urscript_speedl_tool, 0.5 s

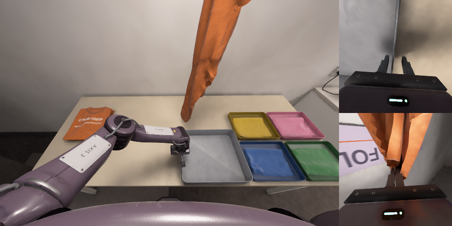R 177 -201 525, -67 0 74, -74 0 -67, 3. L 54 790 308, 0 99 17, -100 1 -2, 36. Base. Head 0 50. Camera 844, -1 77 64, 100 1 0

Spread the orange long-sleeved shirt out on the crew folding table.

speedl(in_tool([0.000, 0.000, 0.000, 0.00, 0.00, 0.00]), a=5) # right
rq_move(246) # right
speedl(in_tool([-0.001, 0.001, 0.000, 0.00, 0.00, 0.00]), a=5) # left
rq_move(200) # left
set_base([0.000, 0.000, 0.000])
set_head([0.00, 0.00])
